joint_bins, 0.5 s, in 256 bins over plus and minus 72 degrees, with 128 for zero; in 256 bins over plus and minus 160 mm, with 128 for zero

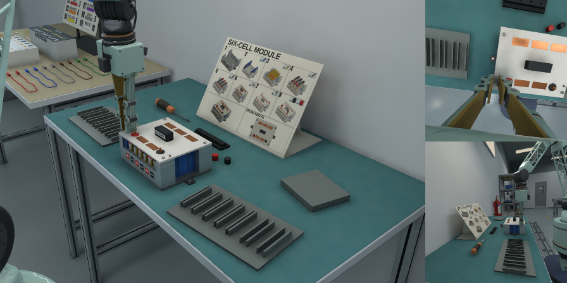R joints 53 22 116 -2 42 36, 405 -505 114, -2 0 -100, -100 -4 2, 14. Torso joints 10. Camera -680 2 668, 71 -53 -46, -60 -80 0

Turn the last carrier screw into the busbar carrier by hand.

127 125 133 128 126 129 16 128
